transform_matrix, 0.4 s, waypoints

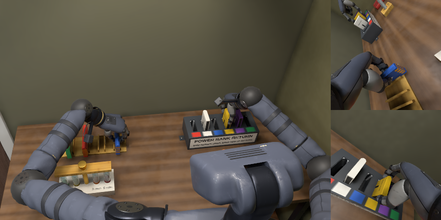R 666 -47 115, 0 -1 -100, 97 26 0, 48, tips 15 14 124, 24 77 125, 6 77 125, -10 43 56, -22 41 51. L 537 372 51, 17 5 -98, -25 97 0, 10, tips 16 -36 123, 22 -61 125, 9 -60 124, -10 -40 61, -21 -40 55. Camera -240 132 1039, 70 5 -72, 11 -99 4
right matrix: -0.257 0.966 -0.001 0.666 0.966 0.257 -0.007 -0.047 -0.006 -0.003 -1.000 0.115; gripper: 0.048; thumb: 0.015 0.014 0.124; index: 0.024 0.077 0.125; middle: 0.006 0.077 0.125; ring: -0.010 0.043 0.056; little: -0.022 0.041 0.051
left matrix: -0.955 -0.247 0.167 0.537 -0.243 0.969 0.047 0.372 -0.173 0.005 -0.985 0.051; gripper: 0.010; thumb: 0.016 -0.036 0.123; index: 0.022 -0.061 0.125; middle: 0.009 -0.060 0.124; ring: -0.010 -0.040 0.061; little: -0.021 -0.040 0.055

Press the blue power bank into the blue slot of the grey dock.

right matrix: -0.257 0.966 -0.008 0.665 0.966 0.257 -0.009 -0.047 -0.007 -0.010 -1.000 0.117; gripper: 0.033; thumb: 0.016 0.034 0.121; index: 0.022 0.067 0.123; middle: 0.007 0.069 0.123; little: -0.021 0.041 0.052
left matrix: -0.954 -0.247 0.168 0.539 -0.244 0.969 0.039 0.371 -0.172 -0.004 -0.985 0.050; gripper: 0.000; thumb: 0.019 -0.070 0.105; index: 0.020 -0.042 0.116; middle: 0.005 -0.044 0.116; ring: -0.010 -0.041 0.057; little: -0.021 -0.041 0.052
